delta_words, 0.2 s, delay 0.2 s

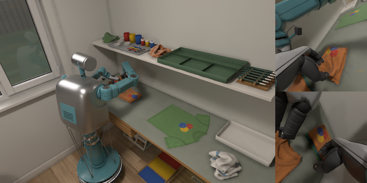R -203 945 1795, 35 93 11, -72 20 66, 36, tips 15 21 124, 21 72 125, 4 72 125. L -290 944 1662, 13 99 -5, -98 12 -17, 36, tips 15 -21 124, 21 -72 126, 4 -73 125. Base. Camera 1875, -5 52 85, 100 9 0

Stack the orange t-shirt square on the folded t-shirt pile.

R right 2 down 6 near 14 tipnear 2 cw 3 tipleft 3 open 4t500498500i500502500m500502500 L right 1 down 8 near 9 tipaway 4 ccw 17 tipright 2 open 3t500502500i500498500m500498500 B500500500
